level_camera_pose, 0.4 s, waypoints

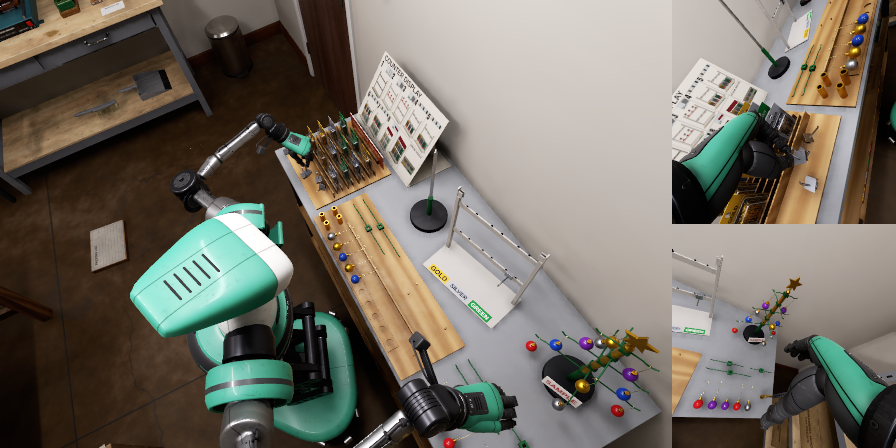R 140 868 101, 0 100 0, 99 0 12, 96, tips 15 -12 123, 21 106 124, 4 106 125, -13 107 122, -28 104 102. L -271 1180 953, 2 100 3, -96 2 30, 0, tips 15 -39 124, 16 -54 126, 6 -44 68, -9 -41 61, -21 -40 55. Base. Camera 1301, -11 86 50, 99 13 0
R535717275500600500599500512096t500500500i500500500m500500500r500500500l500500500 L432795488502600503404502530000t500500500i500500500m500500500r500500500l500500500 B500500500

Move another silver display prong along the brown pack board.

L429792496501600504401502486000t500495499i501504498r500500501
